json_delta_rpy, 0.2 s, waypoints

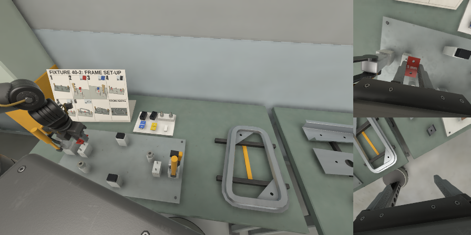R 343 -456 402, 0 0 -100, 0 -100 0, 110. L 301 564 135, 13 3 -99, 26 -97 0, 29. Base. Head 22 50. Camera 121 29 719, 60 24 -77, 38 -93 0

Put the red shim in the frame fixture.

{"right": {"position": {"x": 0.3, "y": -0.6, "z": -0.3}}, "left": {"position": {"x": -17.4, "y": 14.8, "z": -10.6}, "rotation": {"roll": 0.3, "pitch": -0.3, "yaw": 0.0}, "grip": 0.00}, "base": {"forward": 0.1, "left": 0.0, "turn_left": -0.1}, "head": {"pan": -0.1, "tilt": 0.0}}
